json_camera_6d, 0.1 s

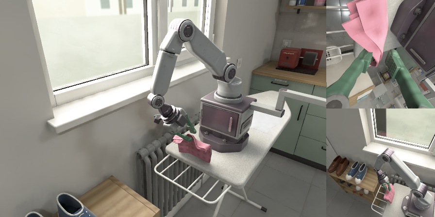R 105 101 873, 60 59 53, 52 -80 31, 19. Camera 1490, 0 -90 -43
{"arm": {"position": [0.105, 0.101, 0.873], "rotation": [-0.608, -0.094, 0.788, 0.519, -0.799, 0.305], "gripper": 0.019}}

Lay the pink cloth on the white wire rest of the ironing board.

{"arm": {"position": [0.088, 0.129, 0.864], "rotation": [-0.609, -0.101, 0.787, 0.521, -0.799, 0.300], "gripper": 0.000}}
